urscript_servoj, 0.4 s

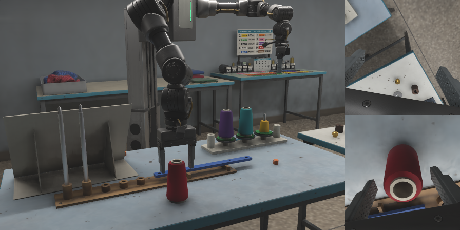R joints 62 69 -122 61 -32 16 -38, 327 -701 110, 0 0 -100, -75 -66 0, 82. L joints 90 30 -103 84 -77 1 144, 573 263 323, 0 0 -100, 0 100 0, 110. Torso joints 939. Camera 649 -1589 485, -34 91 -22, 94 35 -2
servoj([1.0735, 1.2123, -2.1310, 1.0604, -0.5576, 0.2743, -0.6623]) # right
rq_move(65) # right
servoj([1.5737, 0.5308, -1.7932, 1.4669, -1.3516, 0.0257, 2.5096]) # left
rq_move(0) # left
set_torso([0.939])

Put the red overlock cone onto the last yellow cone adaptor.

servoj([1.0288, 1.1825, -2.1244, 1.0173, -0.5224, 0.2909, -0.6493]) # right
servoj([1.5737, 0.5312, -1.7931, 1.4678, -1.3518, 0.0255, 2.5102]) # left
